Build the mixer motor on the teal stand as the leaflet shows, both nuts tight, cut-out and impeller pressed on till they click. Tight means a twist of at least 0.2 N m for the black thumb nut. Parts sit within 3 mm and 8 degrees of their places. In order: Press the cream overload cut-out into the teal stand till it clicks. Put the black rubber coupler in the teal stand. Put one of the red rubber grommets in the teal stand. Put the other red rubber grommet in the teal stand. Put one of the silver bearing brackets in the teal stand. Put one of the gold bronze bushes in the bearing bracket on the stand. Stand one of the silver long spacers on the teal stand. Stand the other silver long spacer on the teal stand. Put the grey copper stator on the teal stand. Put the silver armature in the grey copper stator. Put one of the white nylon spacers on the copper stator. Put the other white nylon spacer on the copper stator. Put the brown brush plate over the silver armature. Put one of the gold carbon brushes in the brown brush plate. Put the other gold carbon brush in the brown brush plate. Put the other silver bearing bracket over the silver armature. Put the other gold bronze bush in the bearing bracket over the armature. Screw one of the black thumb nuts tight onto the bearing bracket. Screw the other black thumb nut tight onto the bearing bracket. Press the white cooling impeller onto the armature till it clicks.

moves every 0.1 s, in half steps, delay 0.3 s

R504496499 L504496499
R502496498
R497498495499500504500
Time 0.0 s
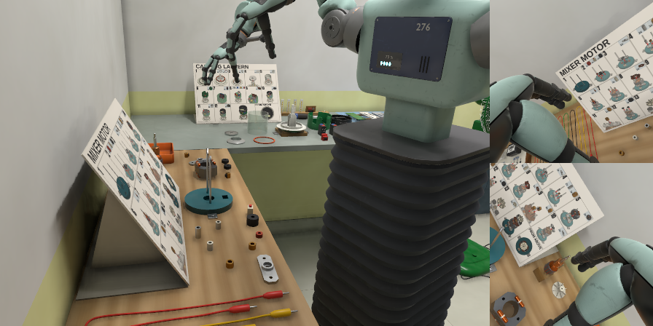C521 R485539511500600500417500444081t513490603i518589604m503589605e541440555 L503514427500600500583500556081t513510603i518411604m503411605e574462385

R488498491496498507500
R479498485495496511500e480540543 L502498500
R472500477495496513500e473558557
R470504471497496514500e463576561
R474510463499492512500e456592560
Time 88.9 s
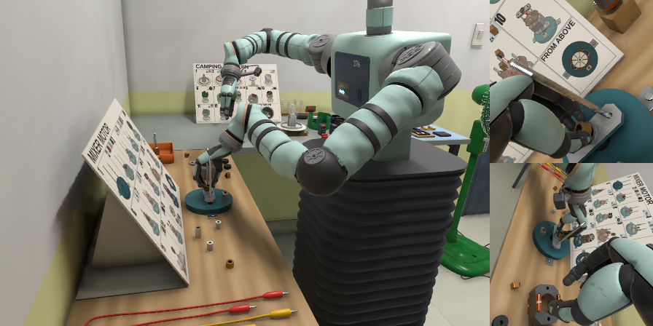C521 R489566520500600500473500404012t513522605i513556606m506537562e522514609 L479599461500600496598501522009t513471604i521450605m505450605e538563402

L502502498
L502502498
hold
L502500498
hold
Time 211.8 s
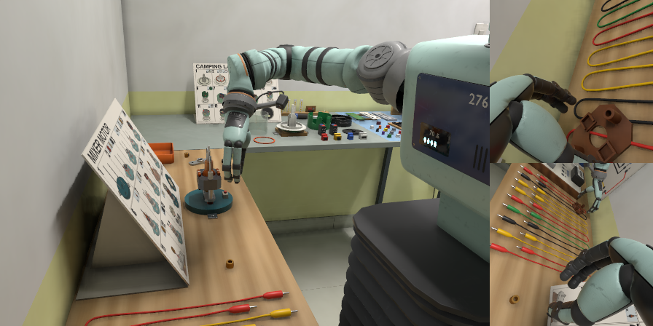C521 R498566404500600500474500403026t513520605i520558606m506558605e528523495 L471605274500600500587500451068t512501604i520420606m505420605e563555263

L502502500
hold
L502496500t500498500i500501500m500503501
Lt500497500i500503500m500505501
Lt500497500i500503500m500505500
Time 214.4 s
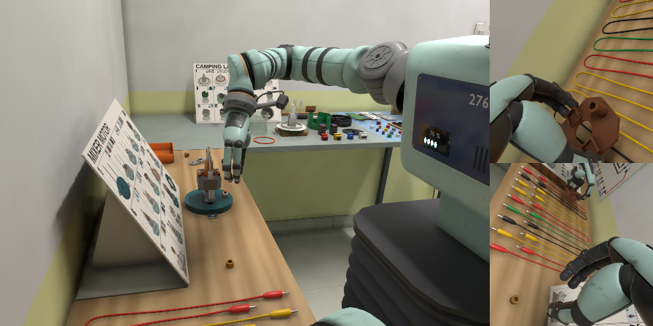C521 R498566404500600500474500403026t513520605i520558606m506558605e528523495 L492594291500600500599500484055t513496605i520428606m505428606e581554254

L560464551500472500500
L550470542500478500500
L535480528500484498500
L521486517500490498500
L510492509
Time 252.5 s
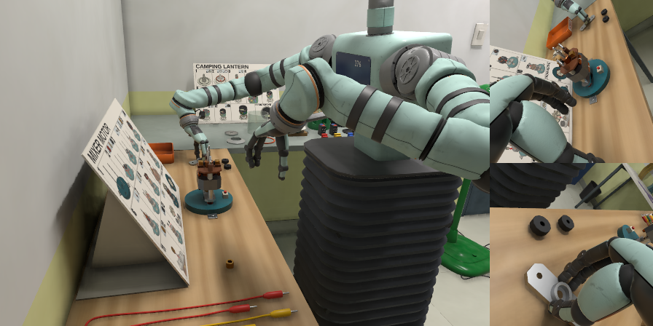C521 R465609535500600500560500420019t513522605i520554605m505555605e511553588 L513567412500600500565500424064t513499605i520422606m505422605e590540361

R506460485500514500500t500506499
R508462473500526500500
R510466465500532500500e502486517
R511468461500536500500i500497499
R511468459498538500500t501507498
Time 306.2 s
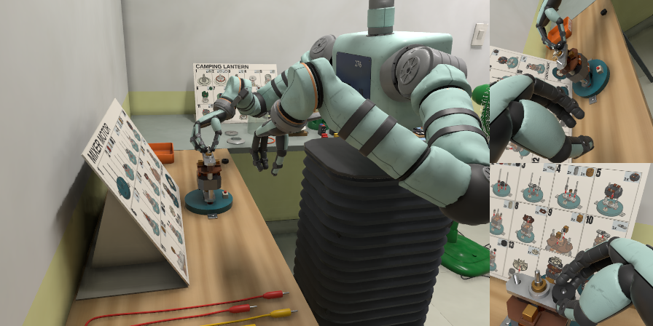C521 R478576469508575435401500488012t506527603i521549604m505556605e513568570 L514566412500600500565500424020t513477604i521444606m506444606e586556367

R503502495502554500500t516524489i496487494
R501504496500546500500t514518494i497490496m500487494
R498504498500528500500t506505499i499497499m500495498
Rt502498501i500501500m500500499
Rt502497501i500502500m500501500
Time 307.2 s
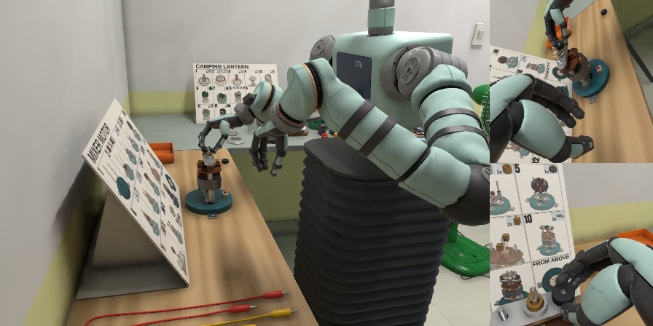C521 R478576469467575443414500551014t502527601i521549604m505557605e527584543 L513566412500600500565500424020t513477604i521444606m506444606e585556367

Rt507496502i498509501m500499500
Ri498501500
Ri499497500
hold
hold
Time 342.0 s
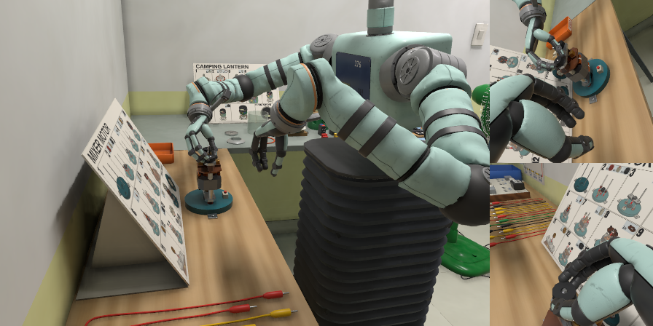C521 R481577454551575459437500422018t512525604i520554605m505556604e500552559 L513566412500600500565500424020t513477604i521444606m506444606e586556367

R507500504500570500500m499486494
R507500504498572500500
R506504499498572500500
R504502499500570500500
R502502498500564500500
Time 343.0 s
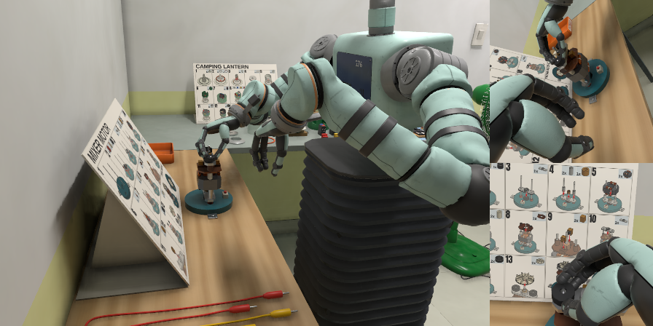C521 R482576454489575435402500518010t502531601i521551604m505556605e511570550 L514566412500600500565500424020t513477604i521444606m506444606e586556367

Rt503497501i500503500m500502500
Rt502497501i500504500m500503500
Rt503496501i500507501m500504500
Rt503496501i500508501m500504500
Ri500508501m500504500
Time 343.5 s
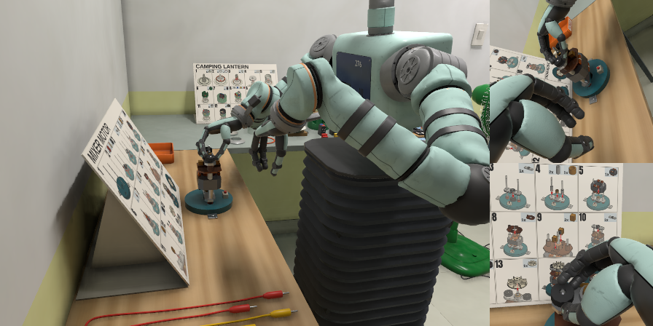C521 R481576454484575436403500525014t501528601i521550604m505558605e514573545 L513566412500600500565500424020t513477604i521444606m506444606e586556367

R500500502i500503500
Rt500500499i500499500
Rm500498500
Rt499502499m500496500
hold
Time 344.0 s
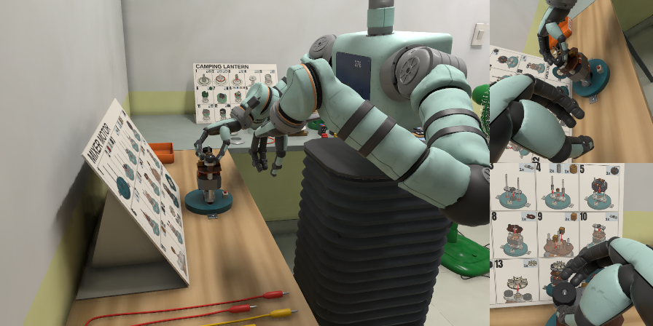C521 R481577454484576437403500525026t504522603i521558604m505563605e514573545 L513567412500600500565500424020t513477604i521444606m506444606e586556367

Rt499501500
hold
hold
R502498502
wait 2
R502492502
R503482507t500501500
R504470511
R505464513
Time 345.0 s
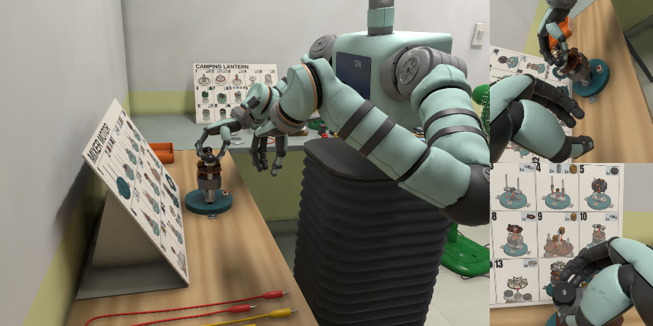C521 R481577454484576437403500525022t503523602i521557604m505559605e514573545 L513567412500600500565500424020t513477604i521444606m506444606e586556367

R504468511t503497501i500501500
R503478507t506496502i500502501m500501501
R503488505t507496502i500503501
Rt506497502i499502501
Rt504498501m501500500
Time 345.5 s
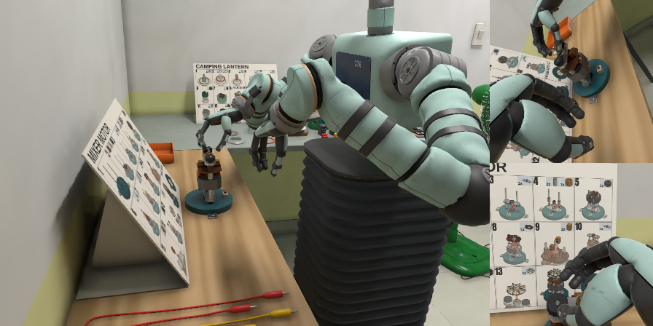C521 R481571456484575436403500525021t503524602i521557604m505559605e514573544 L513567412500600500565500424020t513477604i521444606m506444606e586556367

Ri499501500
R502496502e488488506
R502496500e463460518
Re440430527
Re434412528
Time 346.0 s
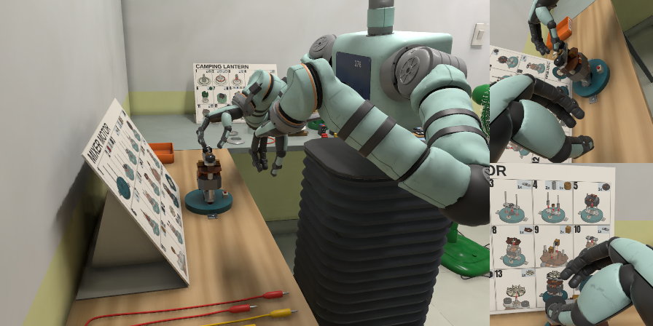C521 R482569456484576436403500525028t512519604i520559605m505560605e514573543 L513567412500600500565500424020t513477604i521444606m506444606e586556367

Re440402521
Re447396515
Re459398507
R501496504e477434503
Re494476501
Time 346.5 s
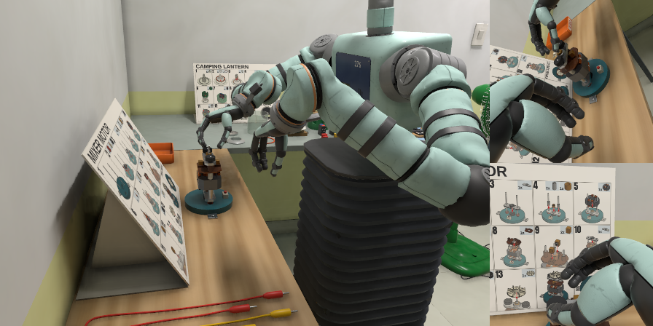C521 R482569456483575436403500525029t512519604i520560605m506560605e500554549 L513567412500600500565500424020t513477604i521444606m506444606e586556367

hold
hold
hold
R501470504e502508500
R494450509504496501500e505518503
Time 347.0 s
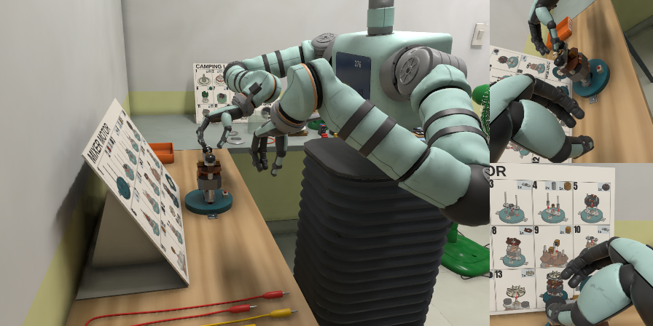C521 R481569456483575436403500525029t512519604i520560605m506560605e495540550 L513566412500600500565500424020t513477604i521444606m506444606e586556367

R472474531512488503500e510528529
R449510552519482504500e507514559
R434534563524478503500
R429542568526474504500
R429544568526474504500
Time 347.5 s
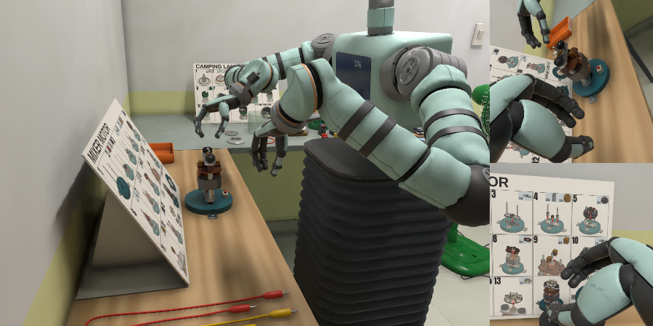C521 R479564459486578439402499521029t512519604i520560605m506560605e496544553 L513567411500600500565500424020t513477604i521444606m506444606e586556367

R431546568526474504500
R431546566526474504500
R431544568528474504500
R431544568528474502500
R431546566528474504500e500482510
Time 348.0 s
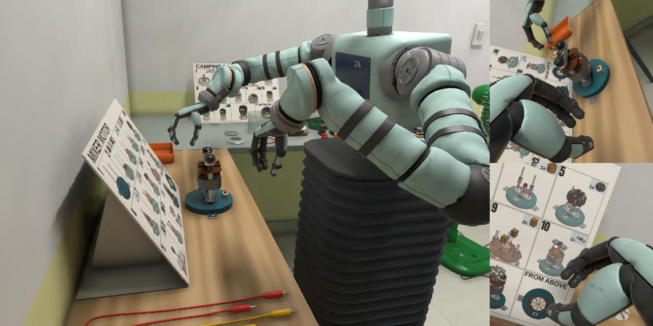C521 R460576478496591458400494496029t512519604i520560605m506560605e498540571 L513567412500600500565500424020t513477604i521444606m506444606e586556367

R431546566528474504500
R432544564526474504500
R439540560524476503500
R449532552521480505500
R465522535516486504500
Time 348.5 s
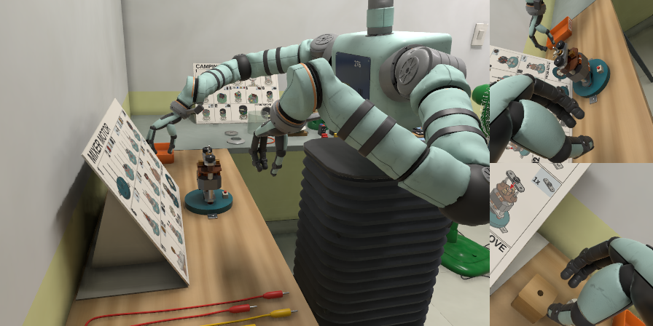C521 R440590497501599483405496470029t512519604i520560605m506560605e498536576 L513566412500600500565500424020t513477604i521444606m506444606e586556367

R481512520510492502500
R491504510
hold
hold
hold
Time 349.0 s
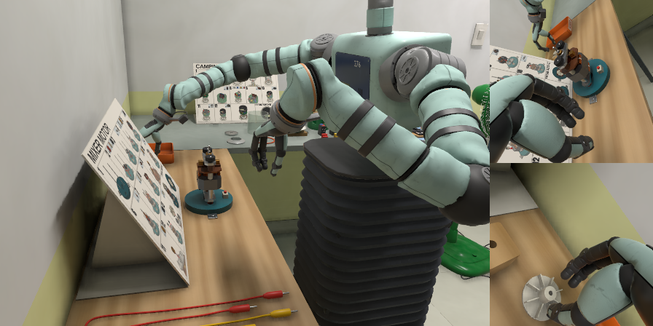C521 R428599509500600500411500454029t512519604i520560605m506560605e497537573 L513566412500600500565500424020t513477604i521444606m506444606e586556367

hold
hold
R504496499
hold
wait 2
R495516497t501501500m500499500
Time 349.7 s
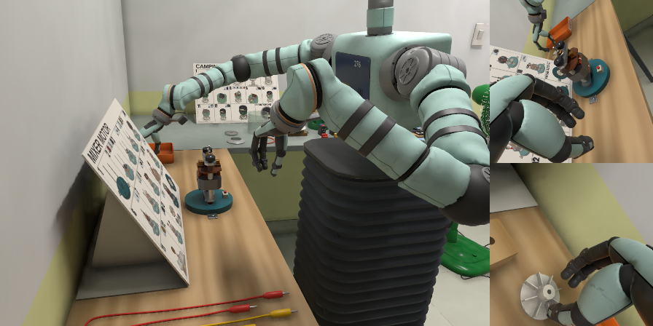C521 R427599509500600500411500454029t512519604i520560605m506560605e497537573 L513566412500600500565500424020t513477604i521444606m506444606e586556367

R488534491t501506499i500498499m500497499
R489536493t500502500i500498500m500498500
R496530499t500503500i500499500
R502516502t500506499i500497500m499497499
Rt500499500i500501500m500499500
Rt500504499i500498500m500497499
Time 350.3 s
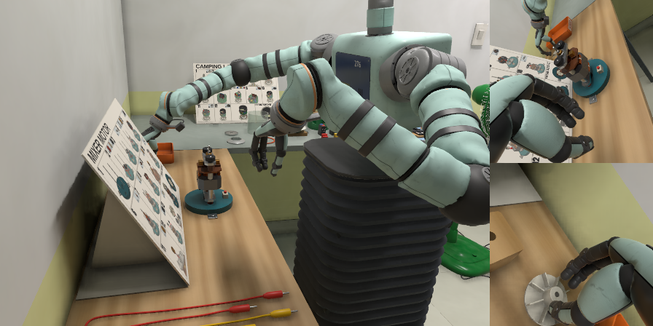C521 R425604508500600500411500454025t513521604i520559605m506558605e497541568 L513567412500600500565500424020t513477604i521444606m506444606e586556367

Rt501508498i500496499m500496499
Rt501512497i500494499m500494498
hold
Ri500495499m500496499
Rt500507498m500495499
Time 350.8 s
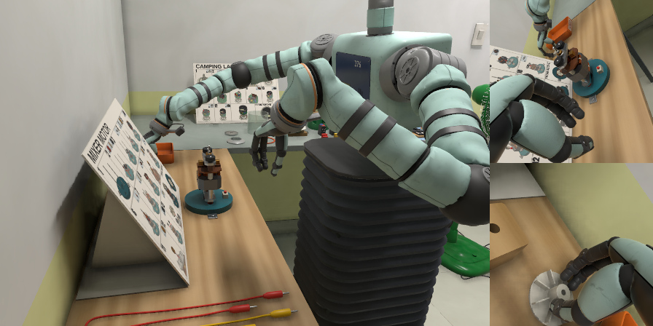C521 R425608508500600500411500454019t513525603i520557605m505555604e497542568 L513566412500600500565500424020t513477604i521444606m506444606e586556367

hold
Rt500508498m499495499
Rm499495498
Rt500509497i499496499
R502496500m500495498
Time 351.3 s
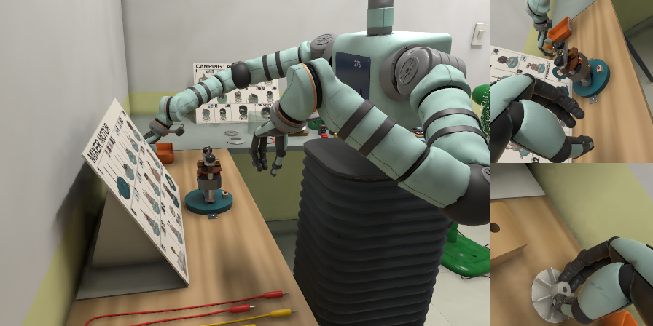C521 R425608508500600500411500454011t513529603i520553604m506553604e497542568 L513566412500600500565500424020t513477604i521444606m506444606e586556367

R504488501
R504478501
R502462500
R504448499
R517442489
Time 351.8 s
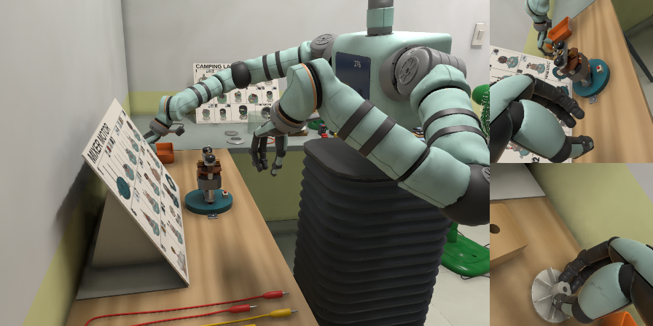C521 R425607508500600500411500454010t513530603i520553604m505552604e497542568 L513567412500600500565500424020t513477604i521444606m506444606e586556367

R532442478
R547446464e495468505
R560450452
R568452444
R573454443
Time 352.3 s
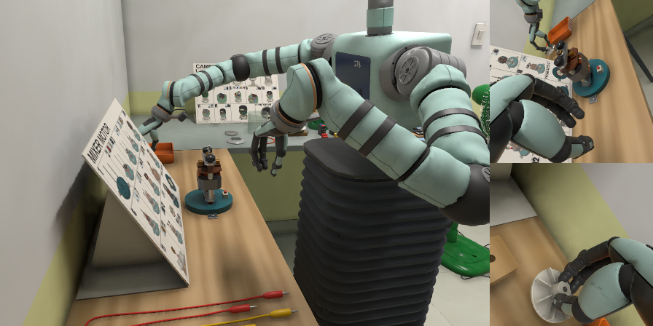C521 R428594505499600500411500454010t513530603i520553604m505552604e497535572 L513567412500600500565500424020t513477604i521444606m506444606e586556367

R573452443500498498500
R573452443
R573454441
R573454441
R573452443
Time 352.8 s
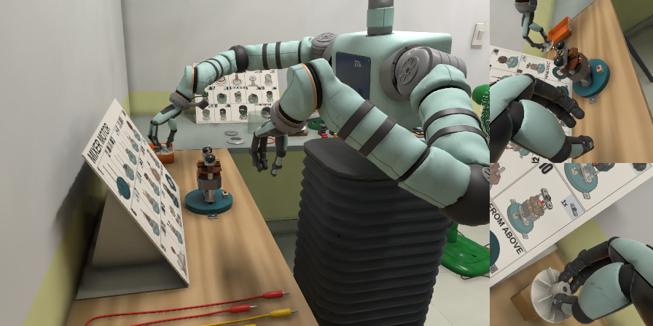C521 R446581490499600500411499454010t513530603i520553604m505552604e495528570 L513567412500600500565500424020t513477604i521444606m506444606e586556367

R573452443
R573452443
R570456444
R562472453
R549488464
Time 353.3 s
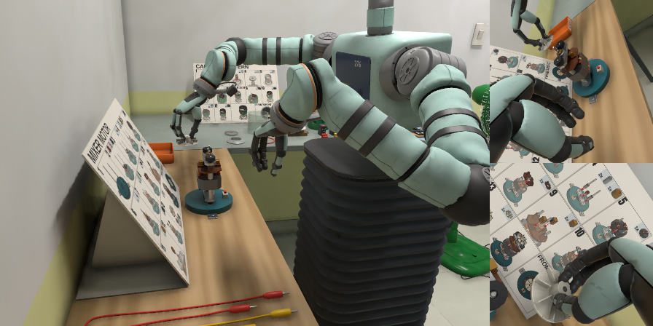C521 R466569473500600500411500454010t513530603i520553604m505552604e492521559 L513567412500600500565500424020t513477604i521444606m506444606e586556367

R527504482
R509516496
R502512502
hold
hold
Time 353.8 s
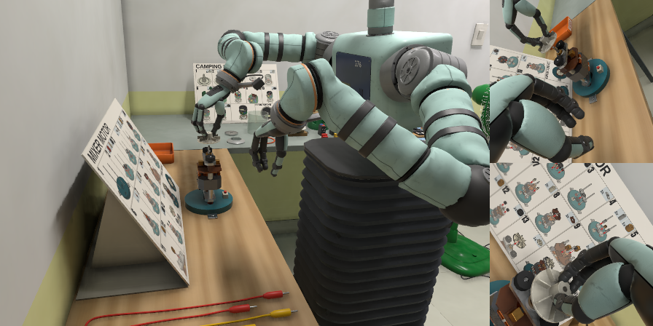C521 R480564461500600501411500454010t513530603i520553604m505552604e492516547 L513567411500600500565500424020t513477604i521444606m506444606e586556367

hold
hold
hold
R501496504
hold
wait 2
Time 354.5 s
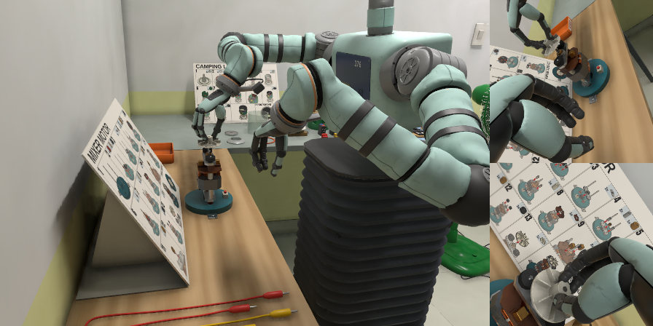C521 R480566461500600500411500454010t513530603i520553604m505552604e492518547 L513567412500600500565500424020t513477604i521444606m506444606e586556367

R502498502499500504500
R502500502499500506500
R503502503
R502502502
R502504502
R502504502
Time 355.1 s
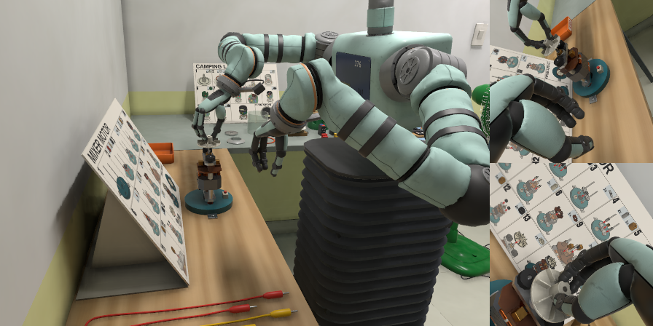C521 R480566462498600500411498454010t513530603i520553604m505552604e491518547 L513567412500600500565500424020t513477604i521444606m506444606e586556367

R502502502
hold
hold
hold
R503498503
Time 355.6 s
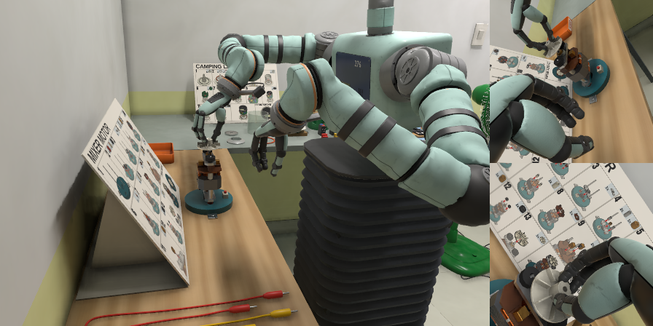C521 R480568462498600500411498454010t513530603i520553604m505552604e492519547 L513567412500600500565500424020t513477604i521444606m506444606e586556367

R503502503
R502506502
R502508502
R502508502
R502508502
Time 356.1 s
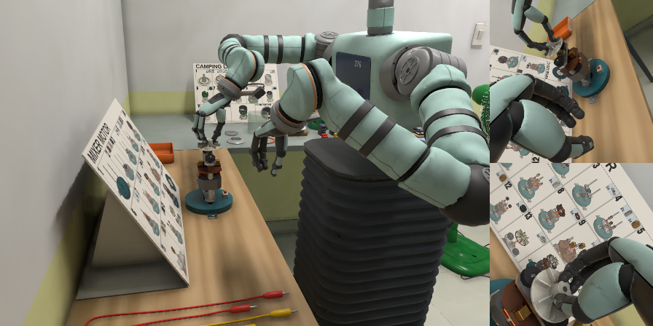C521 R480568462498600500411498454010t513530603i520553604m505552604e492519547 L513567412500600500565500424020t513477604i521444606m506444606e586556367

R502506502
R502506502t501508498i499495499m500494498
hold
hold
R502504502t501506498i499496499m500495498
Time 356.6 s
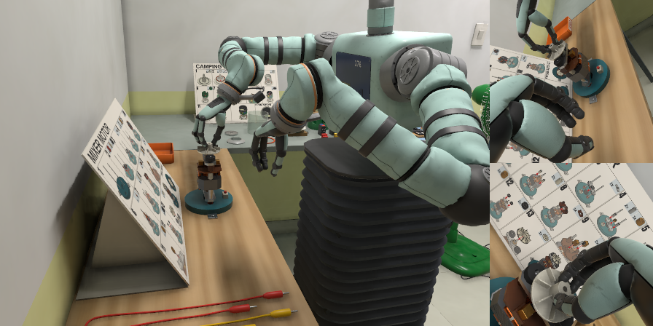C521 R480571462497600500411498454010t513530603i520553604m505552604e492521547 L513566412500600500565500424020t513477604i521444606m506444606e586556367

R502502502t501503499i499498500m500497499
R502498502t501501500i499499500m500498499
R502494502t501500500i499500500m501499499
R502492502t500499500i500501500m501500500
R503490503t500499500
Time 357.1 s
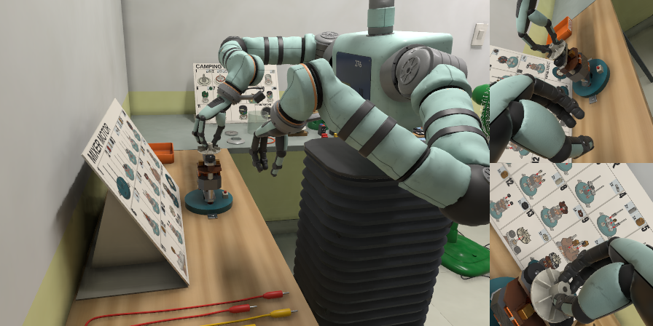C521 R480570462497600500411498454010t513530603i520553604m505551604e492521547 L513567412500600500565500424020t513477604i521444606m506444606e586556367

R503488503
hold
Rt500499500m499500500
hold
Ri500500501
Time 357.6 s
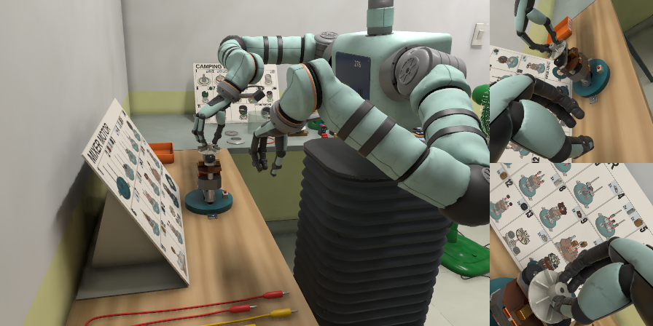C521 R480570462498600500411498454014t513527604i520554605m506552605e492520547 L513567412500600500565500424020t513477604i521444606m506444606e586556367

hold
hold
hold
Rm501500500
Ri500500499
